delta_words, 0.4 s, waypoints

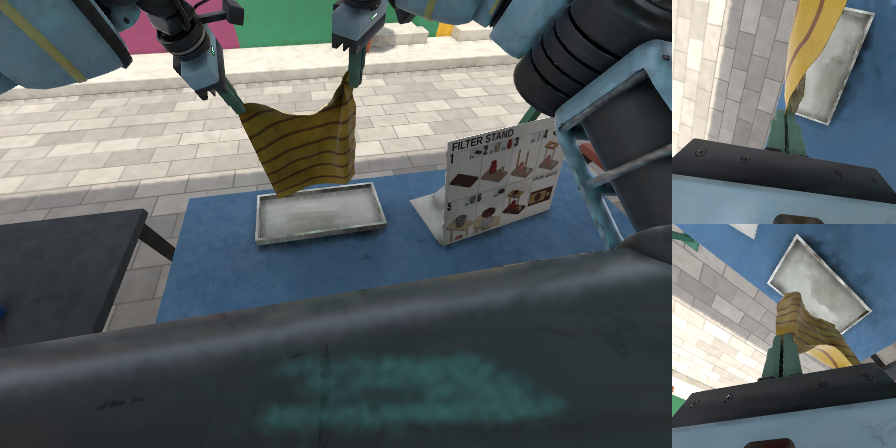R 40 212 507, 0 99 15, -51 13 -85, 2. L -206 249 471, 18 93 30, 23 26 -94, 2. Base. Camera 598, 0 83 56, 100 0 0

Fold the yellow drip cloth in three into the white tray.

R right 15 down 17 away 12 tipaway 2 ccw 15 tipright 8 close 2 L left 8 up 1 away 8 tipnear 1 tipleft 7 close 2 B500500500
